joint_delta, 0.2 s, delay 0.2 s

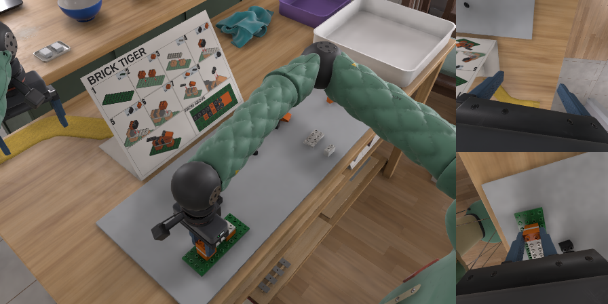R joints 93 9 -85 117 -86 94 11, 498 200 61, 0 0 -100, 99 13 0, 30. L joints 97 49 -70 89 94 -115 41, 820 367 266, 0 0 -100, 0 100 0, 110. Torso joints 461. Camera 126 427 829, 52 -42 -74, -64 -76 -2

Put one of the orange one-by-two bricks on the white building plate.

R498500497500497499499487
